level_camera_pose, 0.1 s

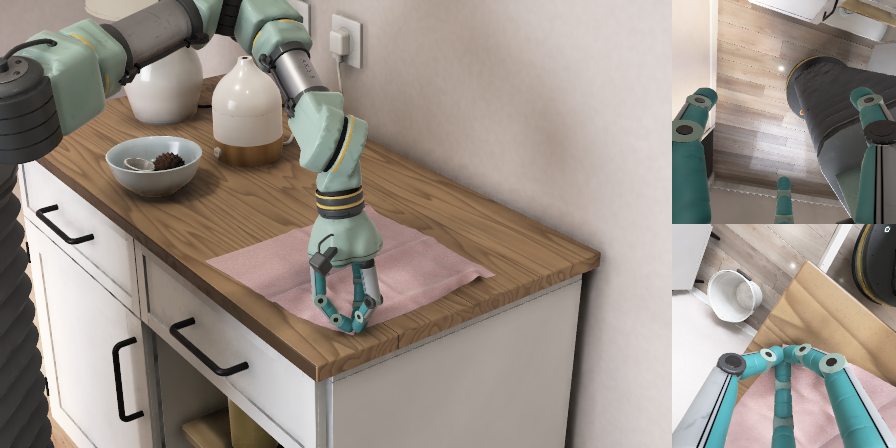R 20 742 1239, 11 99 -12, -65 16 74, 0, tips 0 -8 145, 7 3 145, -8 3 145. L -682 460 1528, 0 100 0, 99 0 -15, 142, tips 0 82 147, 71 -41 147, -71 -41 147. Camera 757, 0 44 90, 100 0 0
R505686560511599488435516574000t500500500i500500500m500500500 L330615632500600500599500485142t500500500i500500500m500500500

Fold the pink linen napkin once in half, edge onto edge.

R504683560505600493434509575000t500504498i495498496m506498497
